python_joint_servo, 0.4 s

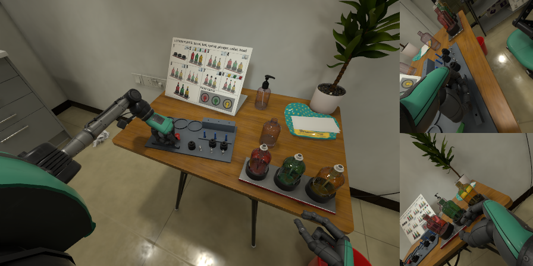R joints -23 43 -29 120 82 25 25, 376 -101 818, 53 84 -14, 84 -54 0, 15, tips 15 32 124, 23 61 125, 6 62 125, -10 40 66, -22 39 60. L joints 34 49 -18 63 89 -86 -91, 484 403 766, 1 0 -100, -19 98 0, 0, tips 17 -37 106, 19 -52 108, 7 -43 69, -10 -41 61, -21 -39 55. Torso joints 248. Base. Head 27 39. Camera 128 39 1303, 61 35 -71, 45 -89 -5
right.servo_j([-0.404, 0.745, -0.503, 2.093, 1.427, 0.429, 0.432])
right.gripper.move(0.015)
right.move_thumb(0.015, 0.032, 0.124)
right.move_index(0.023, 0.061, 0.125)
right.move_middle(0.006, 0.062, 0.125)
right.move_ring(-0.010, 0.040, 0.066)
right.move_little(-0.022, 0.039, 0.060)
left.servo_j([0.585, 0.853, -0.310, 1.107, 1.545, -1.494, -1.588])
left.gripper.move(0.000)
left.move_thumb(0.017, -0.037, 0.106)
left.move_index(0.019, -0.052, 0.108)
left.move_middle(0.007, -0.043, 0.069)
left.move_ring(-0.010, -0.041, 0.061)
left.move_little(-0.021, -0.039, 0.055)
torso.move(0.248)
base.move(0.000, 0.000, 0.000)
head.move(0.470, 0.679)

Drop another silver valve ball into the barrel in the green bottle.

right.move_thumb(0.015, 0.031, 0.124)
right.move_ring(-0.010, 0.041, 0.066)
right.move_little(-0.021, 0.039, 0.060)
left.servo_j([0.583, 0.863, -0.304, 1.128, 1.550, -1.503, -1.572])
left.move_thumb(0.018, -0.040, 0.105)
left.move_index(0.020, -0.051, 0.107)
left.move_middle(0.007, -0.044, 0.068)
left.move_ring(-0.010, -0.042, 0.060)
left.move_little(-0.021, -0.040, 0.055)
